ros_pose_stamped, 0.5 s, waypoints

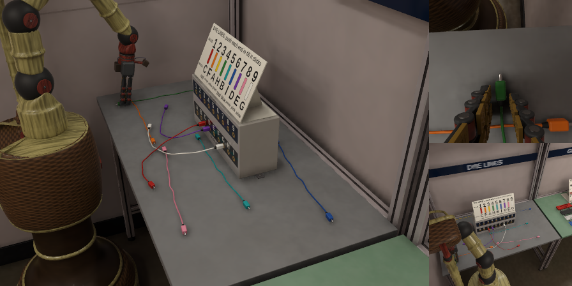R 365 212 875, -18 0 -98, 1 100 0, 24. Base. Camera 76 -1594 1737, 31 80 -52, 93 -38 -3
pose: {position: {x: 0.3646, y: 0.2117, z: 0.8751}, orientation: {x: -0.007, y: -0.996, z: 0.000, w: 0.092}}
gripper: {position: 0.0238}
base: {forward: 0.0000, left: 0.0000, turn_left: 0.000}

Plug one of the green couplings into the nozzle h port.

pose: {position: {x: 0.3641, y: 0.2125, z: 0.8755}, orientation: {x: -0.012, y: -0.996, z: 0.000, w: 0.093}}
gripper: {position: 0.0000}
base: {forward: 0.0002, left: 0.0000, turn_left: 0.000}
